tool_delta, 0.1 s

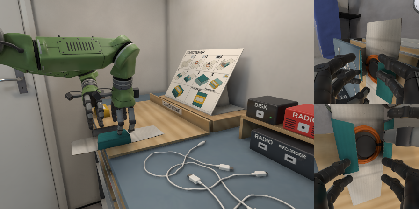R -128 238 622, -13 95 28, -38 -31 87, 56, tips 18 -37 146, 18 36 147, -18 36 147, -18 -36 146. L -220 227 627, 31 62 -72, -25 78 57, 40, tips 19 28 146, 18 -28 146, -18 -29 146, -18 27 147. Base. Camera 308, -1 27 96, 100 3 0

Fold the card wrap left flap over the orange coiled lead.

R500505509508500500498t500502501i500500500m500500500r500500500 L499500507499500500499i500500500m500500500r500500500 B500500500
